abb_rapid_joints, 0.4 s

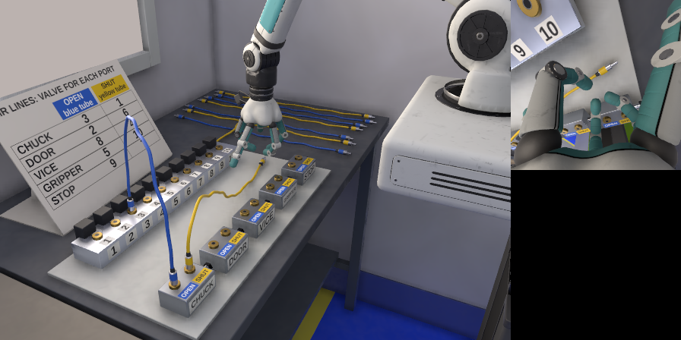R joints 22 50 100 1 30 147, 554 -197 917, 0 0 -100, -98 -19 0, 28, tips 0 -22 133, 113 -37 129, 13 18 133, -13 17 133, -113 -37 129. Torso joints 840. Base. Camera 56 757 1442, 42 -77 -47, -88 -47 -1
MoveAbsJ [21.9,50.4,100.0,0.6,29.5,146.8], vmax, fine, tool0;
g_MoveTo 27.7;
Set_thumb [0.0,-21.8,132.5];
Set_index [112.8,-37.0,128.9];
Set_middle [12.8,18.0,132.9];
Set_ring [-12.9,17.4,133.2];
Set_little [-112.8,-36.6,129.1];
Set_torso [840.3];
Set_base [0.0,0.0,0.0];

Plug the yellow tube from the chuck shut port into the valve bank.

MoveAbsJ [21.8,54.1,98.5,0.5,27.3,147.0], vmax, fine, tool0;
g_MoveTo 27.9;
Set_thumb [0.0,-22.5,132.4];
Set_index [113.0,-37.1,128.7];
Set_middle [12.8,18.1,132.8];
Set_ring [-13.0,17.5,133.1];
Set_little [-112.4,-36.9,129.4];
Set_base [0.1,-0.1,0.0];
